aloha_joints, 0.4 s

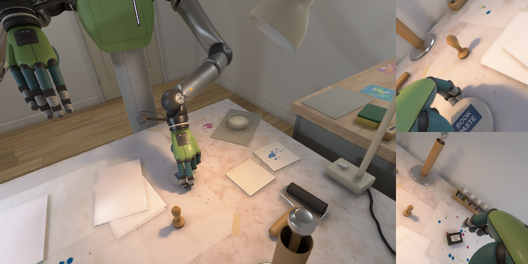R joints 58 33 -38 105 44 -97 33, 594 -171 332, 0 0 -100, 99 17 0, 96, tips 15 -12 123, 21 106 124, 4 106 125, -13 107 122, -28 104 102. L joints 42 20 -65 81 15 -63 57, 602 56 15, 1 0 -100, -100 6 -1, 75, tips 16 -1 125, 23 -92 125, 6 -91 125, -10 -40 61, -21 -40 55. Camera 1101 -39 539, -77 24 -59, 34 94 -7
[0.742, 0.354, -1.135, 1.419, 0.266, -1.107, 0.994, 0.78, 0.016, -0.001, 0.125, 0.023, -0.092, 0.125, 0.006, -0.091, 0.125, -0.010, -0.040, 0.061, -0.021, -0.040, 0.055, 1.020, 0.576, -0.658, 1.830, 0.771, -1.690, 0.578, 1.00, 0.015, -0.012, 0.123, 0.021, 0.106, 0.124, 0.004, 0.106, 0.125, -0.013, 0.107, 0.122, -0.028, 0.104, 0.102]

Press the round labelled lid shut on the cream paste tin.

[0.759, 0.375, -1.115, 1.490, 0.290, -1.172, 0.986, 0.63, 0.016, -0.014, 0.125, 0.023, -0.088, 0.126, 0.006, -0.085, 0.125, -0.010, -0.040, 0.058, -0.021, -0.041, 0.052, 1.020, 0.576, -0.658, 1.830, 0.771, -1.690, 0.578, 1.00, 0.015, -0.012, 0.123, 0.021, 0.106, 0.124, 0.004, 0.106, 0.125, -0.013, 0.107, 0.122, -0.028, 0.104, 0.102]
